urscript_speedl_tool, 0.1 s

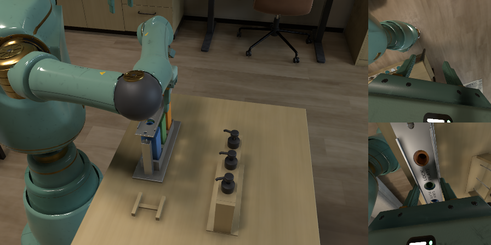R -81 607 770, -4 98 -17, 98 0 -20, 50. L -223 483 1184, -9 99 9, 71 0 70, 68. Base. Camera 776, 0 66 75, 100 0 0

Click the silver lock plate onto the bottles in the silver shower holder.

speedl(in_tool([-0.001, -0.002, 0.025, 0.00, 0.00, 0.00]), a=5) # right
rq_move(164) # right
speedl(in_tool([0.000, 0.000, 0.000, 0.00, 0.00, 0.00]), a=5) # left
rq_move(97) # left
set_base([0.000, 0.000, 0.00])
